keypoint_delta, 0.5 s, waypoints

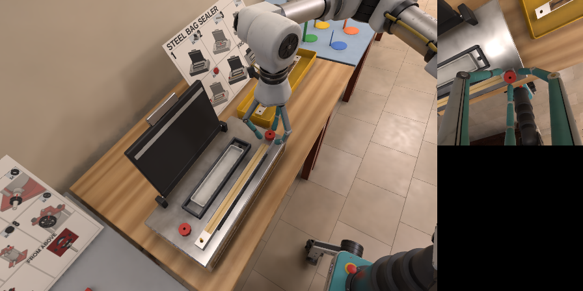R 73 566 451, 0 100 0, 100 0 4, 42, tips 0 -27 199, 24 14 199, -23 14 199. Base. Camera 1532, -10 79 60, 99 13 0

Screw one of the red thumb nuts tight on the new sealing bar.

R500500501547500446452500552t500500501i500500500m500500501 B500500500
